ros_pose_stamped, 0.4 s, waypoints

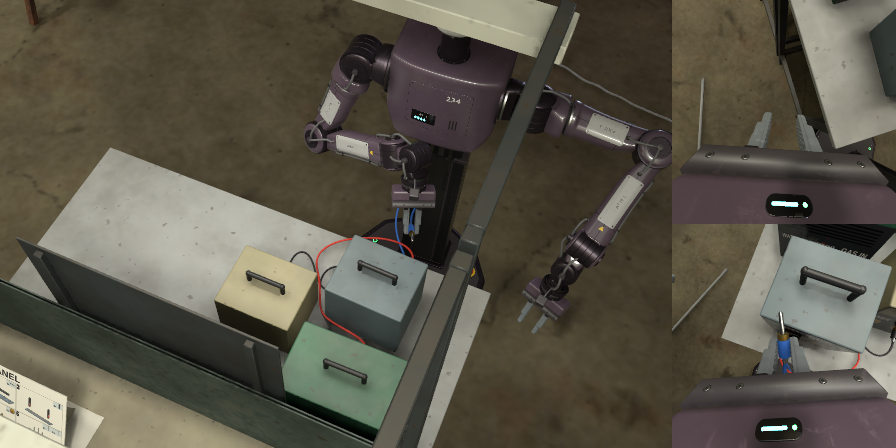R 336 20 269, 46 17 -87, 35 -94 0, 17. L 432 387 155, 37 -17 -91, -42 -91 0, 35. Base. Camera 1442 221 2046, -50 -19 -85, -36 93 0
right_pose: {position: {x: 0.3364, y: 0.0203, z: 0.2689}, orientation: {x: -0.952, y: -0.174, z: -0.247, w: 0.045}}
right_gripper: {position: 0.0166}
left_pose: {position: {x: 0.4316, y: 0.3865, z: 0.1553}, orientation: {x: 0.955, y: -0.210, z: 0.203, w: 0.047}}
left_gripper: {position: 0.0351}
base: {forward: 0.0000, left: 0.0000, turn_left: 0.000}

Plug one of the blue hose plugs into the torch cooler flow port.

right_pose: {position: {x: 0.4113, y: 0.0803, z: 0.2970}, orientation: {x: -0.936, y: -0.208, z: -0.276, w: 0.061}}
right_gripper: {position: 0.0002}
left_pose: {position: {x: 0.4315, y: 0.3864, z: 0.1554}, orientation: {x: 0.955, y: -0.210, z: 0.203, w: 0.047}}
base: {forward: 0.0002, left: 0.0000, turn_left: 0.000}
